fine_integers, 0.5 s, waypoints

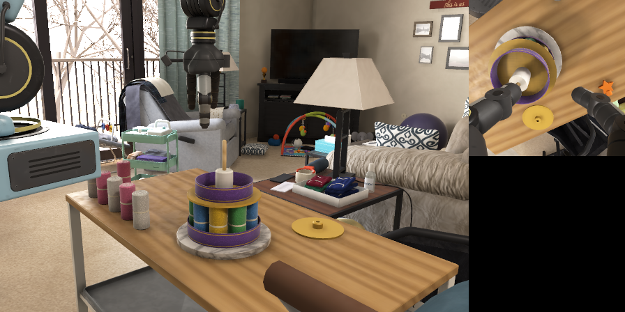R 557 5 308, 1 0 -100, 71 71 1, 63, tips 0 -44 176, 30 122 159, 0 42 178, -30 124 157. Camera -226 -736 473, 75 61 -24, 64 -77 1
55703,469,30819,11965,28987,94,6319,0,-4440,17570,3034,12231,15917,0,4209,17795,-3034,12448,15695

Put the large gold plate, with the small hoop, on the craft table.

54607,-7063,26747,12001,28979,-14,6385,0,-4508,17574,3034,12566,15586,0,4215,17801,-3034,12436,15713
